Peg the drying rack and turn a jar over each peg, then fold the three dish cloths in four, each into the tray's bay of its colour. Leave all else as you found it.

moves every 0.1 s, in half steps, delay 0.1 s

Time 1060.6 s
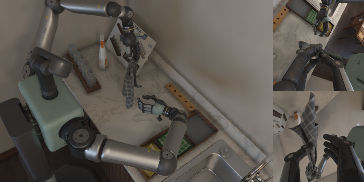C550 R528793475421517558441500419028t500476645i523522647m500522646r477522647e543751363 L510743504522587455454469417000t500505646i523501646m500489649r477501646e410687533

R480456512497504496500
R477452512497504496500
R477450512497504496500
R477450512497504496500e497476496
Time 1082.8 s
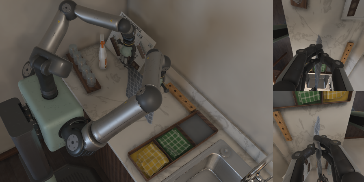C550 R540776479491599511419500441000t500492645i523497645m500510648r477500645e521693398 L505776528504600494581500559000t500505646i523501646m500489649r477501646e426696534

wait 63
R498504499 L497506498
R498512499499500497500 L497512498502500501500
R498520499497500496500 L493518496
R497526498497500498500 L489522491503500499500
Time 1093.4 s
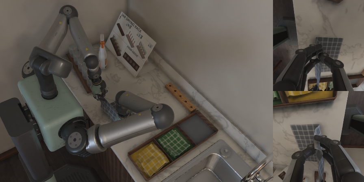C550 R504827454506599515420514442000t500492645i523497645m500510648r477501645e536714393 L468823501514599504580486558000t500505646i523501646m500489649r477501646e421713549

hold
L498498499
hold
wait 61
R503500499499500502500 L503500502499500502500
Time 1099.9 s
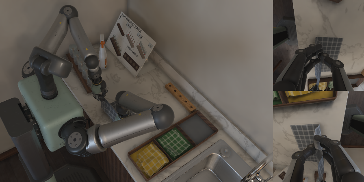C550 R504827454506599515420514442000t500492645i523497645m500510648r477500645e536714393 L468823501514599504580486558000t500505646i523501646m500489649r477501646e421713549

R509500505495500504500 L509502505495500504500
R516502509494500506500 L516504509494500506500
R519504511493500508500 L522506514495500509500
R524508514491500511500 L528508516493500512500
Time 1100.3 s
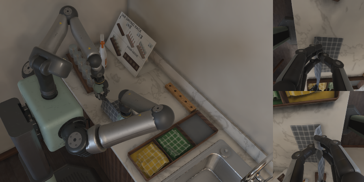C550 R507827455503599512419509442000t500492645i523497645m500510648r477501645e536715393 L471824502511599501581491558000t500505646i523501646m500489649r477501646e421714550

R528508516490500513500 L533508519490500513500
R531508518489500512500 L535510520490500513500
R531510518489500512500 L533514519490500513500
R529514518489500512500 L532518520492500514500
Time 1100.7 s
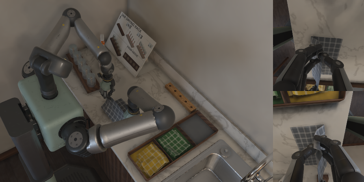C550 R513830459493600504419497441000t500492645i523497645m500510648r477500645e537717395 L478826507500600494581503558000t500505646i523501646m500489649r477501646e424717550

R527514517489500512500 L532518520492500514500e536514486
R528516516490500510500 L531520518492500514500
R528518516491500511500 L530524517493500512500
R524522514491500511500 L526526515493500512500
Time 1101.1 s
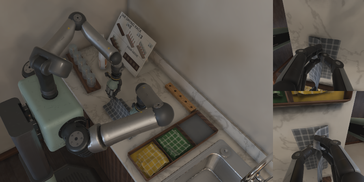C550 R520833462484599496420485442000t500493645i523497645m500510648r477500645e538721401 L485831511489599487580516557000t500505646i523501646m500489649r477502646e432721547

R523522515490500510500e503538539 L526526515493500512500
R522524514490500510500 L525528516493500512500
R520526514490500510500 L523530515492500509500e540540481
R519528511491500508500 L521532512492498509500e536550486
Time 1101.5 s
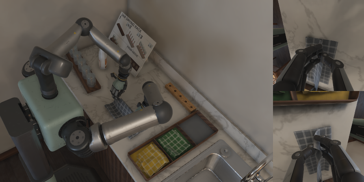C550 R525839466475596488422473444000t500493645i523497645m500510649r477500645e538728409 L491837515480596482578527556000t500505646i523501646m500489649r477502646e441727543

R516528512493500508500e495538538 L519534511495498509500e540548479
R513526510494500506500e497540530 L515530511496500507500
R510524506497500505500e495538529 L510526506497500505500
R507520504498500503500 L507522504498500503500
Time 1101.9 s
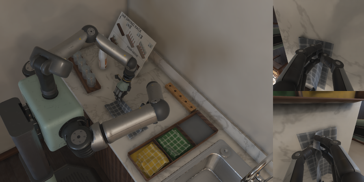C550 R529845468470594483424465445000t500493645i523497645m500510649r477500645e537735417 L495845518474594477576535555000t500505646i523501646m500489649r477502646e448736540

R503516502498500503500 L505520503498500503500e519528487
R501512503 L503514502e514534492
R502508501 L502510501
R500504500498500499500 L499504502500500500500
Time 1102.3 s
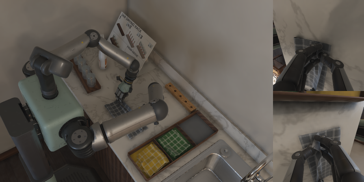C550 R530849469467593482425463445000t500493645i523497645m500510649r477500645e536740420 L497849518472593476575537555000t500505646i523501646m500489649r477502646e451741538

hold
R498498499500500500500 L498498499
hold
hold
hold
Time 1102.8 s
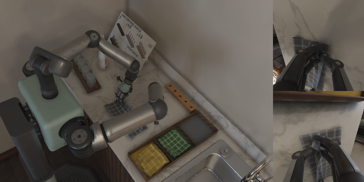C550 R530849469468593481425462446000t500493645i523497645m500510649r477500645e535740421 L497849519472593476575537554000t500505646i523501646m500489649r477502646e451742538

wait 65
R495494497501500498500 L493492496
R494488494 L490484494502500497500
R492482493502500497500 L487478490503500495500
R490476494503500495500 L482472487504500493500
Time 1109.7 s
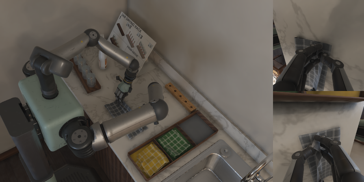C550 R530848469468593481425463446000t500493645i523496645m500510649r477500645e536739420 L496847518473593477576535555000t500505646i523501646m500489649r477502646e450741539

R487472490506500494500 L478464486507500492500
R484468488507500492500 L475458484508500491500
R481468485507500492500 L471458482506500490500
R478470486505500491500 L468460480506500490500
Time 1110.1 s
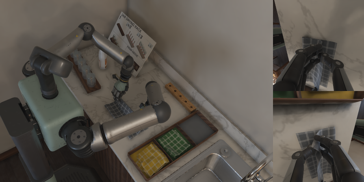C550 R526841466474596486423471444000t500493645i523496645m500510649r477500645e538733412 L491838514481596481578527557000t500505646i523501646m500489649r477502646e440733546

R478472486505500491500 L467464477508500491500
R477474485508500491500 L464466478508500491500
R475474484508500491500 L464468475508500491500
R473476483505500491500 L465468476508500491500
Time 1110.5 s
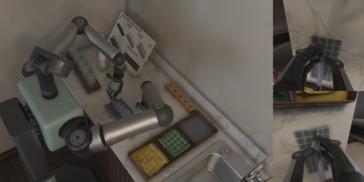C550 R522835464481598491421479443000t500493645i523496645m500510649r477500645e539729404 L484831509488599487580517558000t500505646i523501646m500489649r477502646e432728550

R477480485504500493500 L468472480505500491500
R482482487506500494500 L473478483504500493500
R487488490505500496500 L480484486505500496500
R490492494502500497500 L486488492504500497500
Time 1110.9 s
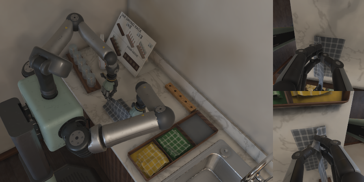C550 R518832461486599494420485442000t500493645i523496645m500510649r477500645e540727401 L479826506494599491580510559000t500505646i523501646m500489649r477502646e428726552

R497496498500500500500 L497496498
R503502502498500503500 L505504503499500502500
R510508506497500505500 L511512509495500504500
R516512509495500504500 L516516512494500506500e519508490
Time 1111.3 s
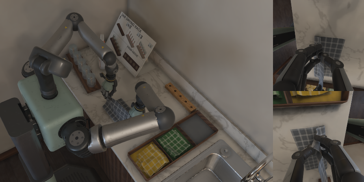C550 R518832461485599494420484442000t500493645i523496645m500510649r477500645e540726400 L479826506494599491580510559000t500505646i523501646m500489649r477502646e427725551

R517514510494500506500 L522520514495502509500
R519518511495500509500 L527524517494502510500
R521520512495500509500 L527528517491500511500
R521522512493500508500 L525528516492498509500
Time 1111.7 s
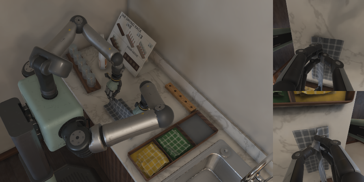C550 R523836464479597490421477443000t500493645i523496645m500510649r477500645e539729405 L484832510486598486580519557000t500505646i523501646m500489649r477502646e432728549

R517522510493500508500 L523530515492500509500
R515524511493500508500 L522532514492500509500
R514526508493500508500 L518534513494500510500
R514526508496500507500 L516534512494500510500
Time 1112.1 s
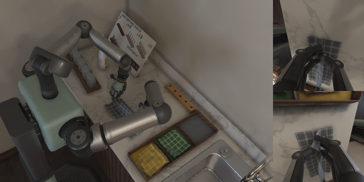C550 R527841467473595485423469444000t500493645i523496645m500510649r477500645e538734412 L489839513479596480578529556000t500505646i523501646m500489649r477502646e439733546

R510524506497500505500 L514532508495500509500
R509520505497502505500 L509530508497500505500
R505518503498502503500 L506524506496500503500
R503514502499500502500 L504518505498500503500
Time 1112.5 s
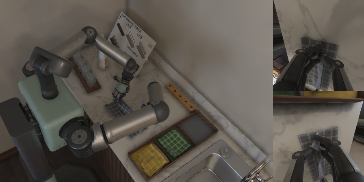C550 R529847468468593482424464446000t500493645i523496645m500510649r477500645e537738417 L492846515473593476576536555000t500505646i523501646m500489649r477502646e446739542

R502510501497500501500 L503514504499500502500
R501508498 L502510501
R499504497500500500500 L500504500500500500500
hold
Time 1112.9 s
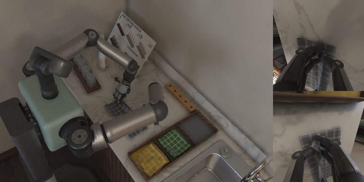C550 R530849468468593481425463446000t500493645i523496645m500510649r477500645e536741420 L493849516472593475575537554000t500505646i523501646m500489649r477502646e449742540

hold
R498496499 L497500498
hold
R498498499
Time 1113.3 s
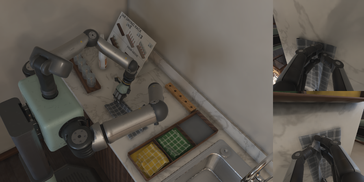C550 R530849468468593481425463446000t500493645i523496645m500510649r477500645e536741420 L493849516472593475575538554000t500505646i523501646m500489649r477502646e449742540

hold
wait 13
R498498499 L500498500
R500498500t500502498i500507502m500496498r500504501 L501498503t500501499i500494501m500503497r500493501
R502498501t500486500i500520503m500511499r500520502 L503498504t500516500i500485501m500490498r500485501
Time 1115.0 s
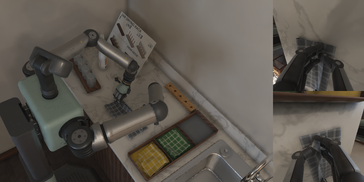C550 R530849469468593481425463446000t500493645i523497645m500510649r477500645e536741420 L494849516472593475575537554000t500505646i523501646m500489649r477502646e449742540

R503498499t500474500i500531502m500521498r500532501 L506498506t500523500i500473501m500478498r500473501
R502498501i500533501m500520499r500527501 L506498506t500527499i500470500m500480498r500471500
R503498502t500478500m500517499 L507498504t500521499i500478500m500484499r500478500
R502498501i500514499m500511499r500510499 L507498504i500487500r500486500
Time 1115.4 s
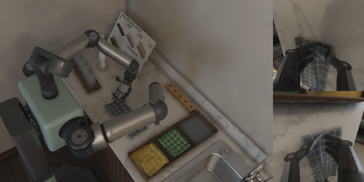C550 R531849469468593481425463446038t500472645i523527647m500528647r477528647e536741420 L495849518472593475575538554036t500526645i523475647m500472647r477476647e450743539

R502496501i500506499r500506499 L506498506t500509500
R507490504m500503500 L507492508t500508500m500498500
R512484507 L509486508t500507500
R510480506501500498500e491482511 L507482504501500498500t500504500
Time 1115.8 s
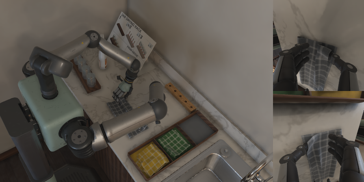C550 R533847470468593481425463446055t500463645i523536647m500536646r477535646e535740422 L498847520472593475575538554052t500536645i523466647m500467647r477466647e452742537

R507478504502500497500e496482503 L505478503503500495500t500500501
R503476502505500496500e499486497 L502476501503500495500t500498500
R503476502505500496500e500488496 L502476501503500495500t500498500
R504476500504500493500 L502478501505500496500
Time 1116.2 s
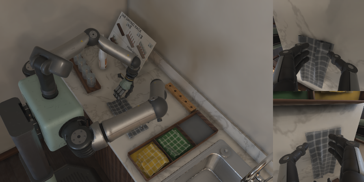C550 R535843471470594483424466445056t500462645i523536647m500536647r477536646e535736421 L499843520474594477576534555053t500537645i523466647m500466647r477466647e450739538

R503476502504500493500 L500478500506500494500
R502480501503500495500 L501480498504500493500
R502482501503500495500 L499484497503500495500
R500486500 L498488499
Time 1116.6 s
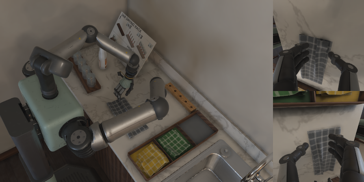C550 R536839472474596486422471444056t500462645i523536647m500536647r477536646e535733418 L500839521479596480578529556052t500536645i523466647m500466647r477466647e448736540

R498490499501500498500 L498490499501500498500
hold
hold
hold
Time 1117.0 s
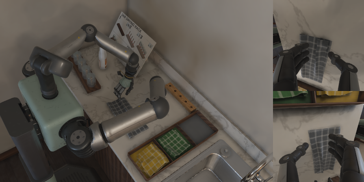C550 R536837472476596487422472444056t500462645i523536647m500536647r477536646e536731417 L500838521480596481578528556052t500536645i523466647m500466647r477466647e447734541

R498498499 B500498495
B498492481
B496484464
B495478452
